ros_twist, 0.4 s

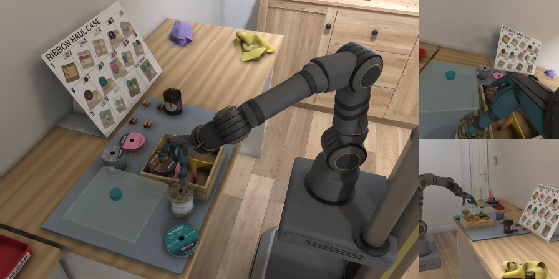R 451 260 134, 25 33 -91, 82 -57 2, 60, tips 13 -10 103, 13 88 104, 5 37 60. Base. Camera 180 770 749, 24 -70 -67, -95 -32 0

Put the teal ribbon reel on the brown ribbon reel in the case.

twist: {linear: {x: -0.115, y: 0.145, z: -0.094}, angular: {x: 0.02, y: 0.00, z: 0.34}}
gripper: {position: 0.060}
thumb: {thumb_x: 0.000, thumb_y: -0.003, thumb_z: 0.000}
index: {index_x: 0.000, index_y: 0.000, index_z: 0.000}
middle: {middle_x: 0.000, middle_y: 0.000, middle_z: 0.003}
cmd_vel: {linear: {x: 0.000, y: 0.000}, angular: {z: 0.000}}
